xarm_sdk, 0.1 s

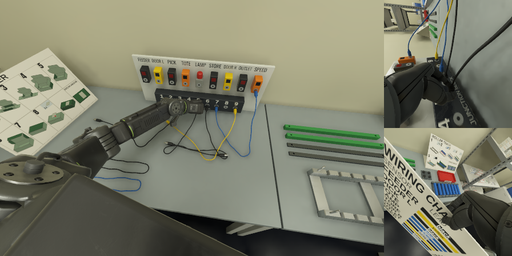R 288 -727 1273, -16 11 -98, 83 -52 -19, 0, tips 12 33 104, 17 43 105, 3 43 104, -11 41 102, -23 41 92. L 646 221 909, 71 19 -68, -26 97 0, 4, tips 13 -26 104, 14 -48 105, 6 -37 55, -8 -36 48, -18 -34 44. Base. Head 23 54. Camera 120 26 1532, 53 23 -81, 39 -92 0
right.set_servo_cartesian([287.7, -726.8, 1272.6, -168.9, -0.4, 58.0])
right.set_gripper_position(0)
right.move_thumb(12.0, 33.4, 103.6)
right.move_index(16.9, 43.2, 104.8)
right.move_middle(3.0, 42.5, 103.8)
right.move_ring(-11.3, 40.6, 102.0)
right.move_little(-23.3, 41.2, 91.7)
left.set_servo_cartesian([645.7, 220.5, 908.6, 179.9, 47.1, -165.0])
left.set_gripper_position(41)
left.move_thumb(12.9, -26.3, 104.1)
left.move_index(13.9, -48.5, 105.2)
left.move_middle(5.6, -37.1, 54.6)
left.move_ring(-8.4, -35.6, 48.4)
left.move_little(-17.9, -34.3, 43.8)
base.move(0.0, 0.0, 0.0)
head.move(22.9, 54.5)

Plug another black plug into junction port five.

right.set_servo_cartesian([287.7, -726.4, 1273.5, -168.9, -0.4, 58.0])
right.move_thumb(12.9, 63.2, 85.9)
right.move_index(15.9, 20.3, 90.9)
right.move_middle(3.9, 37.1, 101.1)
right.move_ring(-9.5, 35.8, 99.9)
right.move_little(-23.2, 41.0, 91.6)
left.set_servo_cartesian([648.6, 221.7, 907.9, 179.8, 47.2, -165.0])
left.set_gripper_position(0)
left.move_thumb(12.9, -32.3, 102.1)
left.move_index(14.4, -44.0, 103.8)
left.move_middle(5.6, -37.2, 54.7)
left.move_ring(-8.4, -35.5, 49.4)
left.move_little(-17.9, -34.3, 44.8)
base.move(0.0, 0.2, 0.0)
